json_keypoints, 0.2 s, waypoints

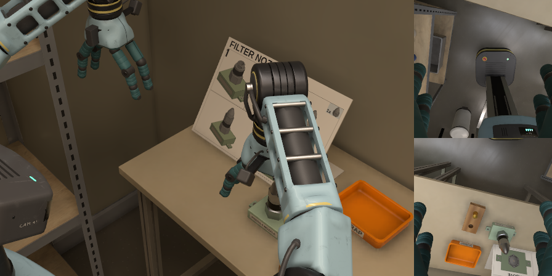R 412 -219 374, 0 0 -100, 0 100 0, 112, tips 19 -66 131, 19 66 131, -19 66 131, -19 -66 131. L 474 141 448, 0 0 -100, 0 -100 0, 112, tips 19 66 131, 19 -66 131, -19 -66 131, -19 66 131. Base. Camera -135 -449 992, 65 41 -64, 53 -85 0
{"right": {"points": [412.5, -219.5, 494.5, 412.4, -285.1, 374.4, 412.3, -153.4, 374.6], "thumb": [18.6, -65.8, 131.2], "index": [18.6, 65.7, 131.2], "middle": [-18.6, 65.7, 131.2], "ring": [-18.6, -65.7, 131.2]}, "left": {"points": [474.1, 140.7, 568.3, 474.1, 75.1, 448.2, 473.9, 206.8, 448.4], "thumb": [18.6, 66.1, 131.0], "index": [18.6, -66.1, 131.0], "middle": [-18.6, -66.1, 131.0], "ring": [-18.6, 66.1, 131.0]}, "base": [0.0, 0.0, 0.000]}

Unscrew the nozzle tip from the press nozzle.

{"right": {"points": [413.3, -218.9, 494.5, 413.2, -284.7, 374.4, 413.1, -153.0, 374.5]}, "left": {"points": [475.0, 141.3, 568.2, 474.9, 75.6, 448.2, 474.7, 207.3, 448.3]}, "base": [45.3, -0.2, 0.029]}
